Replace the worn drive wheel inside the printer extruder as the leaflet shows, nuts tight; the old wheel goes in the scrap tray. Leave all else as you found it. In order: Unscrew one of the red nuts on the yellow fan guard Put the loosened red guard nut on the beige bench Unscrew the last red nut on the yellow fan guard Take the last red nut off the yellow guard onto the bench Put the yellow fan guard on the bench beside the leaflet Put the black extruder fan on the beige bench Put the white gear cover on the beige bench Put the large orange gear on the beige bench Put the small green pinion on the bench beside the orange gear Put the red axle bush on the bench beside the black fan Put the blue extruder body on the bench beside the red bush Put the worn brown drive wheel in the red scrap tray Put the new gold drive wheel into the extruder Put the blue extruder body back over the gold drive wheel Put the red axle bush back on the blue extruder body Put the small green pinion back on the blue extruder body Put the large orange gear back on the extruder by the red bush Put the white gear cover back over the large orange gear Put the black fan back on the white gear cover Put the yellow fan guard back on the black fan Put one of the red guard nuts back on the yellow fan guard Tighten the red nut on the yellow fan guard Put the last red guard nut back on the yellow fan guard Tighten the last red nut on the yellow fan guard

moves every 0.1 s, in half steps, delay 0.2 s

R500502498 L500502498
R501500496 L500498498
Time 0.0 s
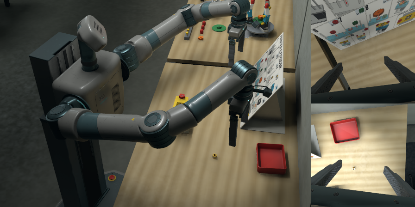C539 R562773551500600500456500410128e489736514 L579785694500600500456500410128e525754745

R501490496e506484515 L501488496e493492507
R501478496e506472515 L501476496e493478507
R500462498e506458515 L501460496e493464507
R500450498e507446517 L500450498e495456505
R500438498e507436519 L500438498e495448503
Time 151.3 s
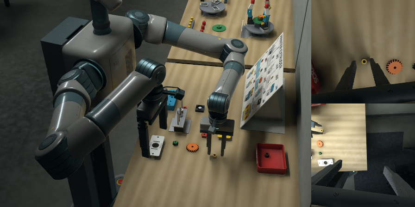C539 R487739507500600500461500408128e425697448 L544822572500600501402500520042e566750650

L497516497
hold
L496504499
hold
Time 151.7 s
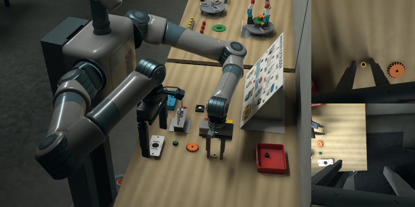C539 R487739507500600500461500408128e425697448 L544826572500600501402500520042e565753650

L496500499500500500466
hold
hold
hold
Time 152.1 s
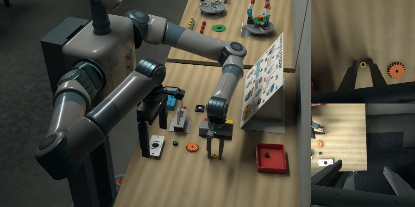C539 R487739507500600500461500408128e425697448 L544826572500600501402500520019e565753650

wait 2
L498492500
L498478500
L498450500
L498426498
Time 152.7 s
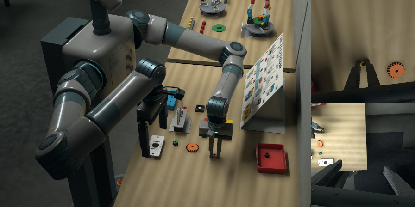C539 R487739507500600500461500408128e425697448 L544825572500600501402500520016e565753650

L498406498
L497396497e517434516
L496390499
L496388499
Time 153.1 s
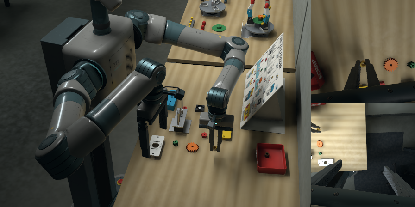C539 R487739507500600500461500408128e425697448 L544813572500600500402500520016e567747649

L496394499
L496404499
L496426499
L496448499
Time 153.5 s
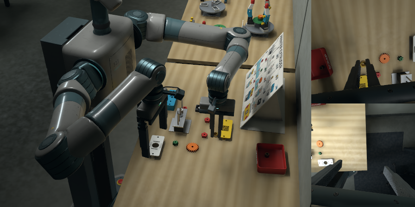C539 R487739507500600500461500408128e425697448 L544796572500600500402500520016e569735648

L498474498
L498490498
hold
hold
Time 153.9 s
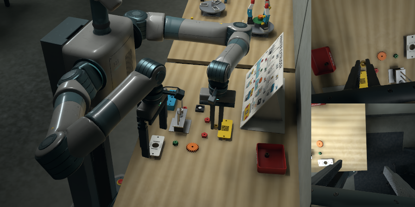C539 R487739507500600500461500408128e425697448 L544785572500600501402500520016e570728647

hold
B493500500
B480501500
B465501500
B453502500
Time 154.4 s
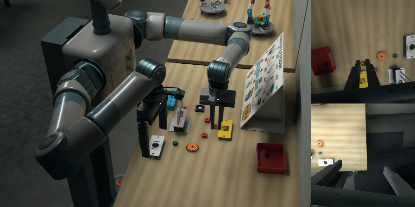C539 R486739507500600500461500408128e424697448 L543786572500600501402499520016e569728648

L489494504498500498500 B444502500
B438502500
B437501501
B440501501
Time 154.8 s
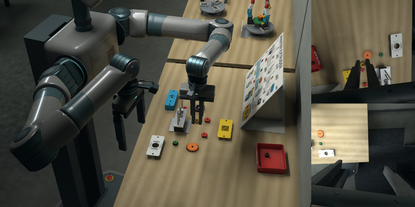C539 R465739516501600500461500408128e408697456 L522784581501600500402501521016e553728656

B447501500
B456502499
B468502500
B482501500
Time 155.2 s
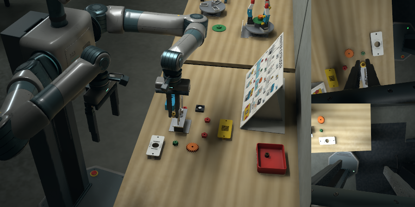C539 R444739527500600500461500408128e388696467 L501785592501600500402500520016e530729668

hold
hold
hold
hold
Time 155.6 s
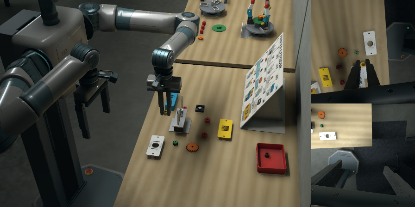C539 R438739529500600500461500408128e380696471 L495785594501600500402501520016e522729672

hold
hold
hold
hold
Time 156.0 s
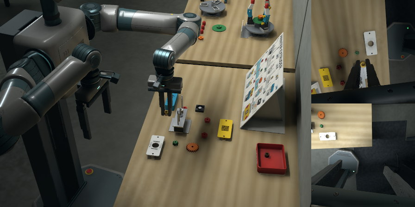C539 R438739529500600500461500408128e380696471 L495785595500600500402500520016e522728672

R505504497
hold
hold
L501502496
